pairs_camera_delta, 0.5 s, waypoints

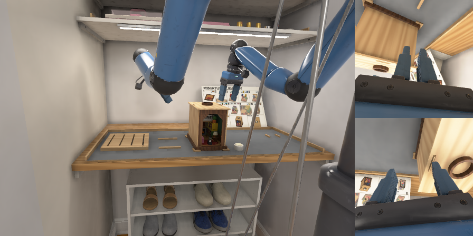R 240 -96 891, -12 91 39, -89 8 -44, 66. L -45 -88 894, 48 78 40, -40 -21 89, 17. Base. Camera 328, 2 -98 -22

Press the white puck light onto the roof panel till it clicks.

R: position x=+47 y=+45 z=-15 rotation rx=+1.3 ry=-17.3 rz=-3.6 grip=-6 | L: position x=+0 y=+0 z=+0 rotation rx=+0.0 ry=-0.1 rz=+0.1 grip=+1 | base forward=+0 left=+0 turn_left=+0.0
